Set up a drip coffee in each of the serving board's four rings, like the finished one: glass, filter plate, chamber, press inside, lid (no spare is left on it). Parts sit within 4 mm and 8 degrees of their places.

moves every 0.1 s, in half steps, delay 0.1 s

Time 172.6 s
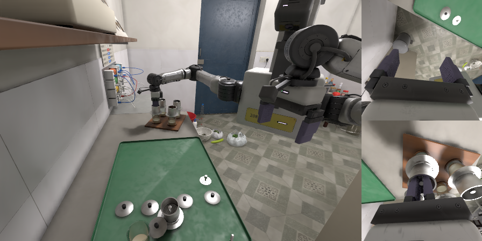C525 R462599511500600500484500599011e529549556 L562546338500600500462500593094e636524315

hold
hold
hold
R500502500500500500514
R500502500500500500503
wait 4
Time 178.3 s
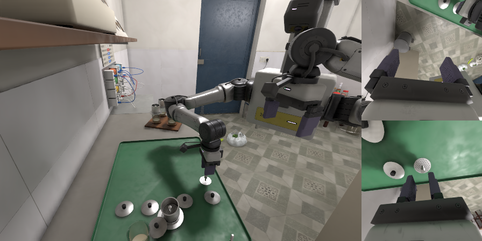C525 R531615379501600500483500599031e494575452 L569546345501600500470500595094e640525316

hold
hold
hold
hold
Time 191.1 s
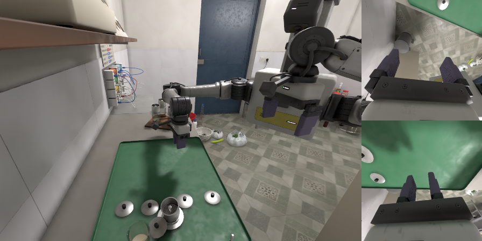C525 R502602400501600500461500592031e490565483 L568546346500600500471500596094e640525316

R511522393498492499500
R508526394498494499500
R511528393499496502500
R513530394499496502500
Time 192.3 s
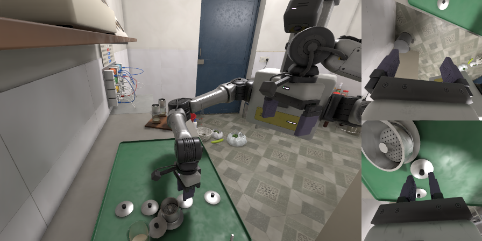C525 R507619355500600500455500590031e501574436 L568546346500600500471500596094e640525316

hold
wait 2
R498514499
R498528499
R498534499
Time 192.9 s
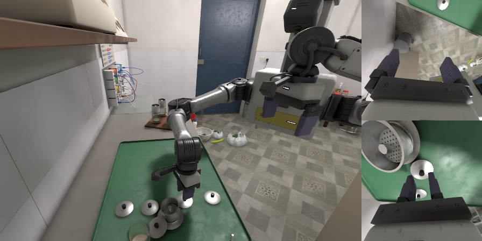C525 R507620354500600500455500590031e501574436 L568546345500600500471500596094e640525316

R500530500500500500490
R500520500
R500512500
R501506498
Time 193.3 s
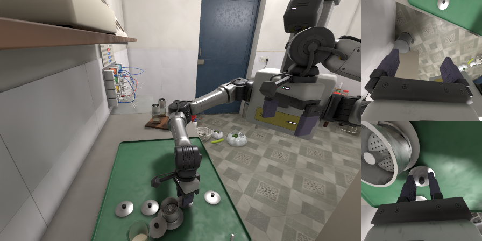C525 R507626354500600500456500590026e502577436 L568546346500600500471500596094e640525316

hold
R500500500
R500500500500500500486
hold
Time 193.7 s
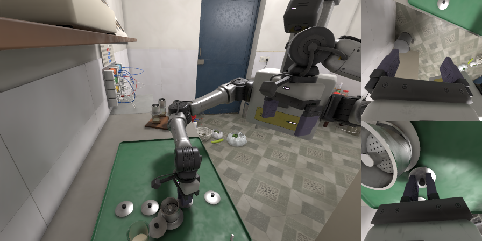C525 R507627354500600500455500590021e502577435 L568546345500600500471500596094e640525316

R500500500
hold
hold
hold
R499478502
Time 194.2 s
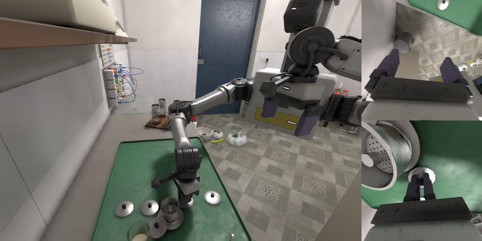C525 R507627354500600500455500590012e502577435 L568546346500600500471500596094e640525316

R498458504
R498448505
R499448513
R495452526
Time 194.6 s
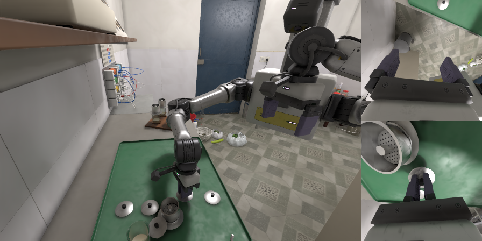C525 R507618355500600500455500589012e501574436 L568546345500600500471500596094e640525316

R491458544
R486462564
R484464579
R483464591500502500500
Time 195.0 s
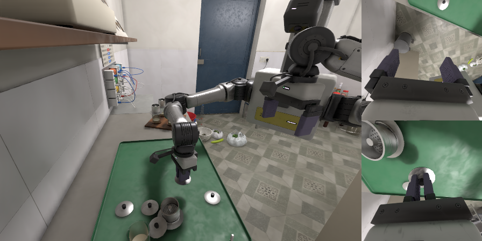C525 R504609366500600500455500590012e496570445 L568546345500600500471500596094e640525316

R482466599500504500500
R482468604501504498500
R484472605503504499500
R482474604503504499500
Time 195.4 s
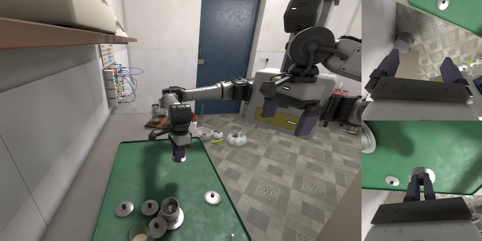C525 R500602388500600499458501591012e491567465 L568546346500600500471500596094e640525316

R483476602501506498500
R480478603501506498500
R477478604500506500500
R479478605500506500500
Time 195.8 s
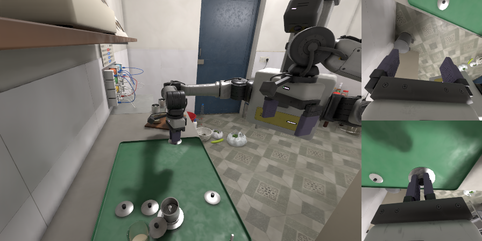C525 R496597410500600500461501592012e490564488 L568546346500600500471500596094e640525316

R481478606502508501500
R479482605503508499500
R477484604501508498500
R477484606500508500500
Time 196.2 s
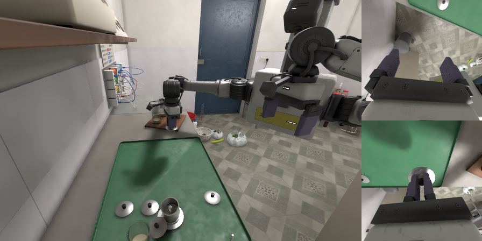C525 R491592433500600500467500594012e496560511 L568546345500600500471500596094e640525316

R478484607500506500500
R480486607500506500500
R481486606502508501500
R481484606502508501500
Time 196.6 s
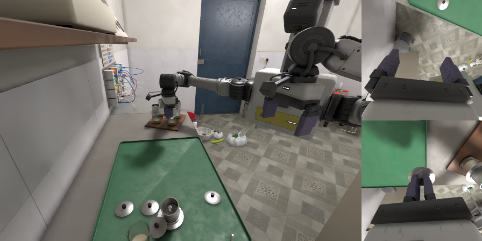C525 R486589457500600499472501596012e507556532 L568546346500600500471500596094e640525316

R478484607500508500500e564486568
R478486607500506500500e564494562
R481488606500506500500
R481488606500506500500
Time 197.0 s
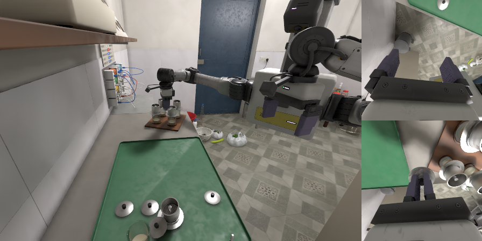C525 R481586480500600499477501597012e521553547 L568546346500600500471500596094e640525316

R480488603503506499500
R480486603503506499500
R481486606500506500500
R480488607e546498525
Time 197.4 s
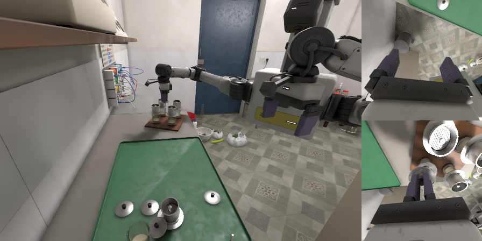C525 R477583503501600500481500598012e534551557 L568546345500600500471500596094e640525316

R481490606502502501500e537500519
R480492603502502501500e534502517
R482496599e529496513
R484504589502502501500e522498510
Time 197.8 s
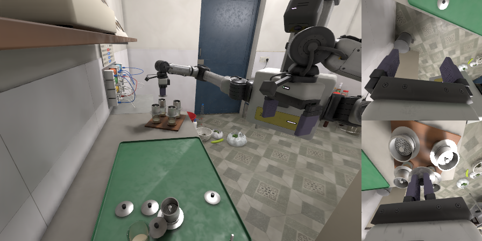C525 R472581526500600499483501599012e543551562 L568546346500600500471500596094e640524316

R487510578502502501500
R490516551
R493522525
R496518509
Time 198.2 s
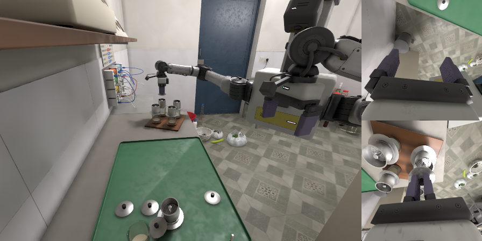C525 R470584540500600500484500599012e546550563 L568546346500600500471500596094e640525316

R498512504
R500506500
hold
hold
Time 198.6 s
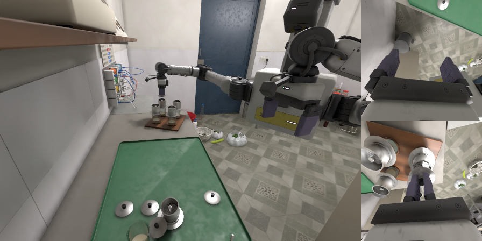C525 R469586541500600500484500599012e547551564 L568546346500600500471500596094e640525316

R500500500
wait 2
R500502500
R500506500
R500510500
R500512500
R500510500
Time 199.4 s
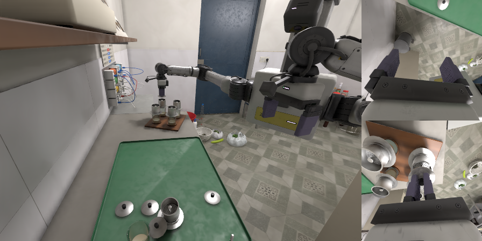C525 R469587541500600500484500599012e547551564 L568546345500600500471500596094e640525316

R500508500
R500510500
R500512500
R500510500
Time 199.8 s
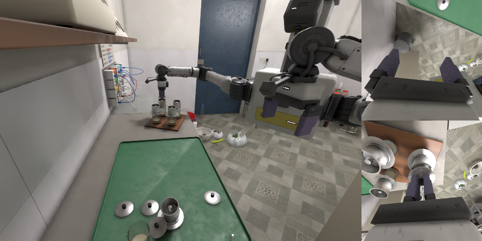C525 R469589541500600500484500599012e547551564 L568546346500600500471500596094e640525316

R500510500
R498510499
R498510499
R500510500
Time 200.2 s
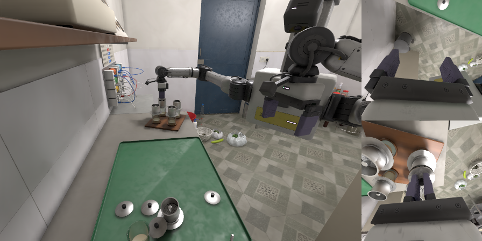C525 R469592541500600500484500599012e547551564 L568546346500600500471500596094e640525316

R502512501
hold
R500504500
hold
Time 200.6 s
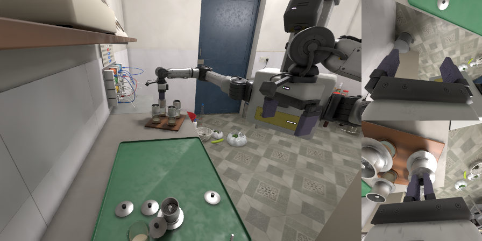C525 R469594541500600500484500599012e547551564 L568546346500600500471500596094e640525316

R500504500
hold
hold
R500502500
R500502500500500500514
R500502500500500500513
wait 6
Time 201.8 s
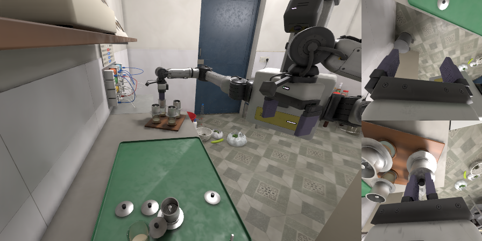C525 R469594541500600500484500599023e547551564 L568546345500600500471500596094e640525316

hold
hold
R500480500e500504500
R501458498e498502499
R504452491
